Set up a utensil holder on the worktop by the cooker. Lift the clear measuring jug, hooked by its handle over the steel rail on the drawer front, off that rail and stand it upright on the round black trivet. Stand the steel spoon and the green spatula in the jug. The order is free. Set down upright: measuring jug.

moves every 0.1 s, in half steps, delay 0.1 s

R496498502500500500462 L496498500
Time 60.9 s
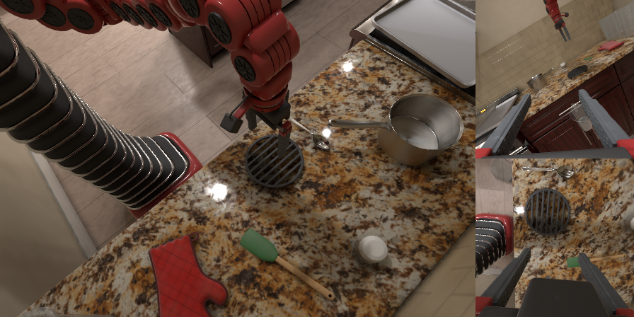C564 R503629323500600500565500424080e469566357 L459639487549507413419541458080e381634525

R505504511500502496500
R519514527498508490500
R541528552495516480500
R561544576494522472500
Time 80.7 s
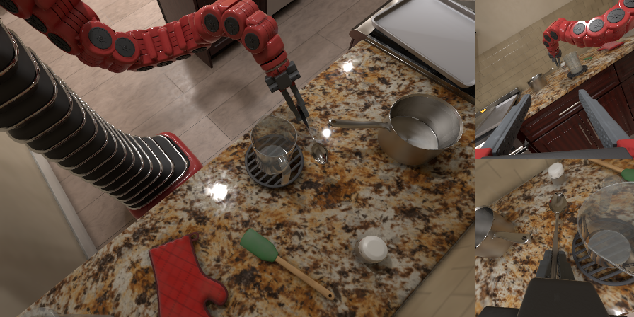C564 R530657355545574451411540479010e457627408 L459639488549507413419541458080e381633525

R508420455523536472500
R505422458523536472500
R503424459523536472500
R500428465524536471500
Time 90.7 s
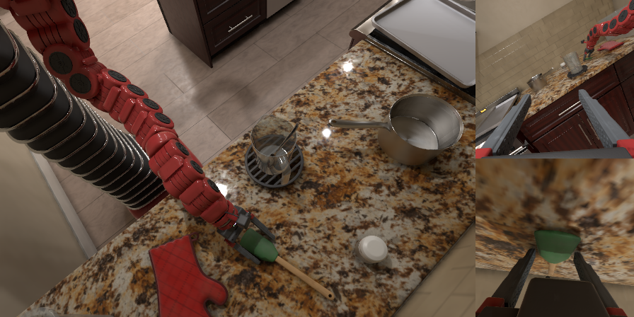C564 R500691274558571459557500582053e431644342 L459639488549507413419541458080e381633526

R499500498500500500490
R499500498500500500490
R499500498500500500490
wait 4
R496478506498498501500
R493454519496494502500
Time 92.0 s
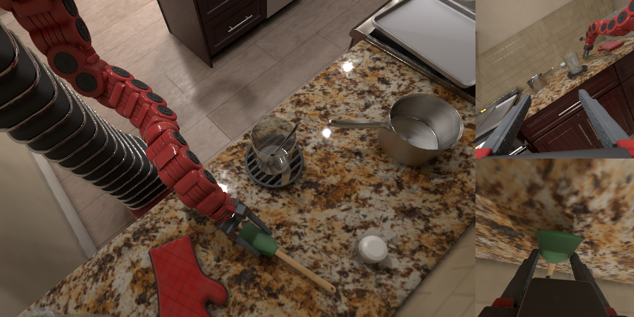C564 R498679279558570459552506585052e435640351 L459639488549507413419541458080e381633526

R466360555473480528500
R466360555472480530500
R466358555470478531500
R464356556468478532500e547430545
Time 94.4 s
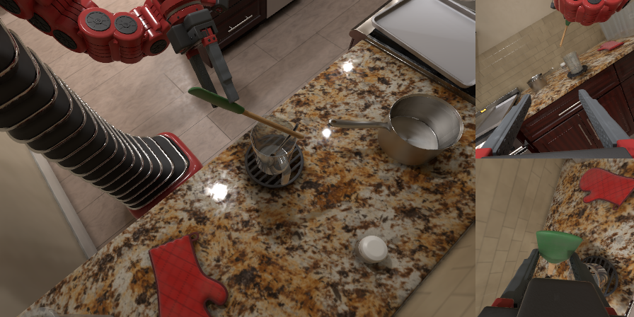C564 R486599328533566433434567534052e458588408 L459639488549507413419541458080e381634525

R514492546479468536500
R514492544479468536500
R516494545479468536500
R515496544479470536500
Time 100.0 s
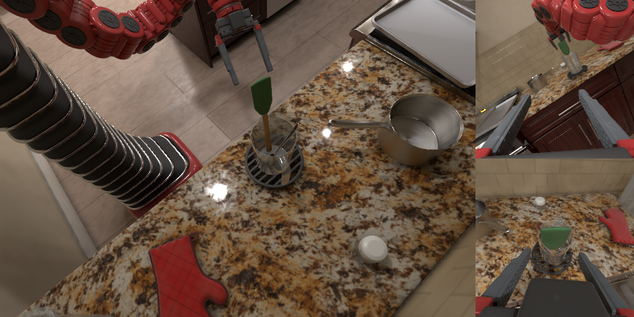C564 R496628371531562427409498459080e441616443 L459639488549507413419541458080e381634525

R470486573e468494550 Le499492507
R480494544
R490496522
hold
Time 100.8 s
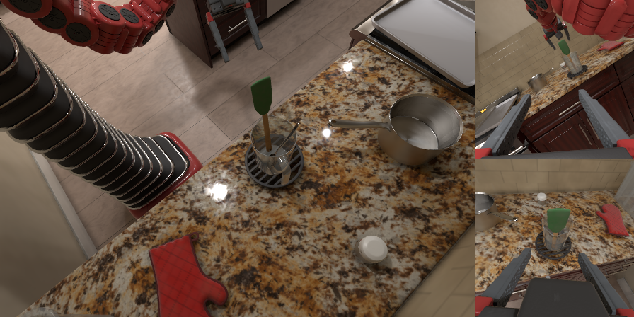C564 R491626383530562427408497460080e437615450 L459639488549507413419541458080e380633525

hold
hold
hold
hold
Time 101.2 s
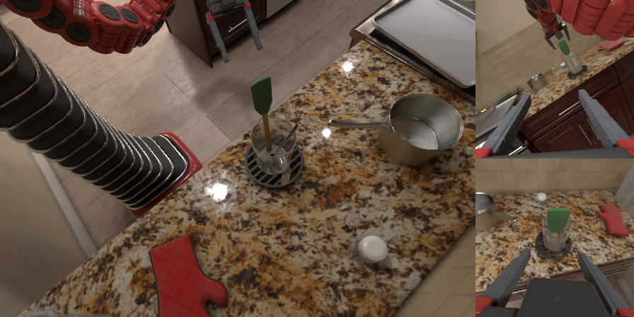C564 R491626383530562427408497460080e437615450 L459639488549507413419541458080e380633525

hold
hold
hold
hold
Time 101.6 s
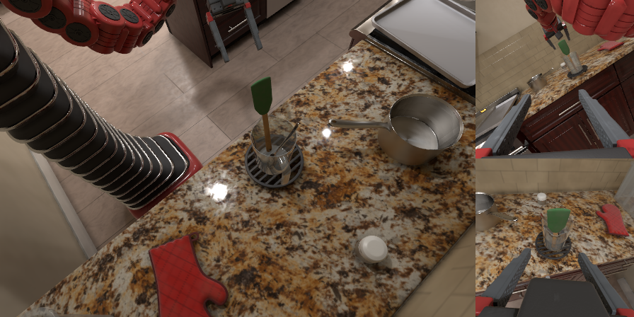C564 R491626383530562427408497460080e437615450 L459639488549507413419541458080e380633525

done
